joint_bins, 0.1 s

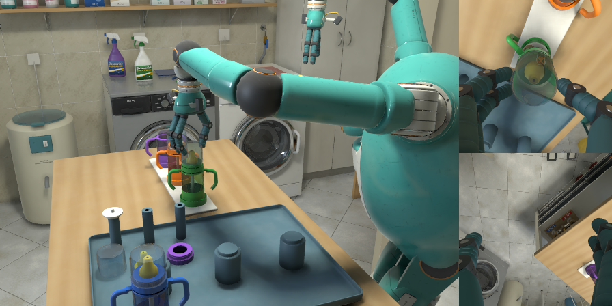R joints 0 136 38 107 138 -92 -51, 336 -284 338, 0 0 -100, 0 100 0, 126, tips 0 -75 146, 12 74 147, -12 74 147. L joints 100 57 -71 78 -82 96 -73, 552 220 172, -1 1 -100, -44 -90 0, 52, tips 0 34 145, 12 -35 147, -12 -34 147. Torso joints 469. Base. Camera 87 1192 580, 32 -87 -37, -94 -35 0

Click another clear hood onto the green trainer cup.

128 128 128 128 128 128 128 255 128 128 128 128 128 128 128 128 128 128 128 128 128 128 127 142 74 128 128 128 128 128 128 128 128 128 128 128 128 128
